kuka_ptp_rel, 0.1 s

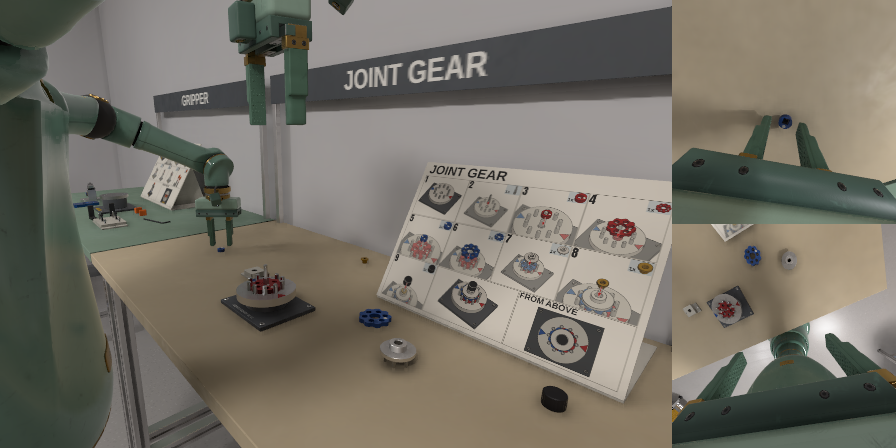R joints 130 20 -88 106 -95 115 -131, 358 -36 351, 0 0 -100, 0 -100 0, 110. L joints 105 77 -123 80 -104 77 -141, 425 564 29, 0 0 -100, -86 51 0, 36. Torso joints 331. Base. Camera 180 -487 338, 49 84 -24, 86 -50 0

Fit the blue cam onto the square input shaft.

L: PTP_REL {A1 -0.80, A2 -0.31, A3 0.02, A4 -0.32, A5 0.50, A6 -0.91, A7 0.25}
